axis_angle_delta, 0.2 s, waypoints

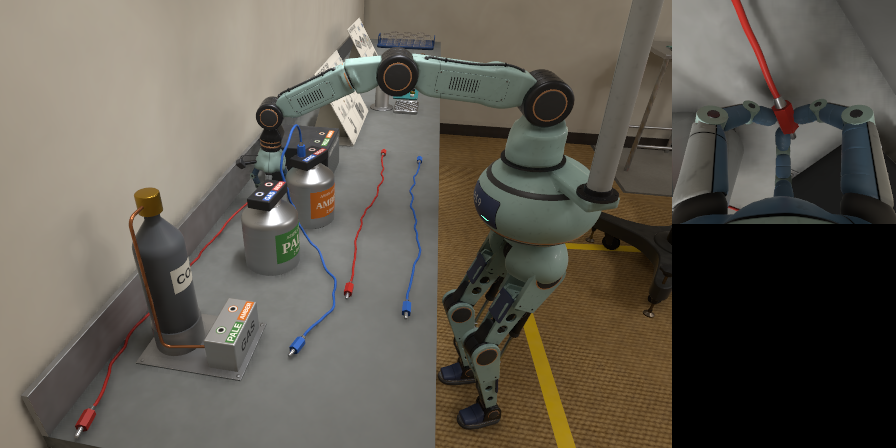R 694 -167 853, 9 -4 -100, -15 -99 3, 18, tips 0 -17 131, 17 9 132, -13 6 131. Base. Camera 687 1077 1516, -13 -84 -53, -99 15 1

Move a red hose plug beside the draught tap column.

position: -0.3 0.1 1.1; rotation: -0.13 -0.26 -0.96 0.1; gripper: 0.4; thumb: 0.0 0.4 -0.3; index: -1.2 -0.6 -0.7; middle: 0.8 0.0 -0.3
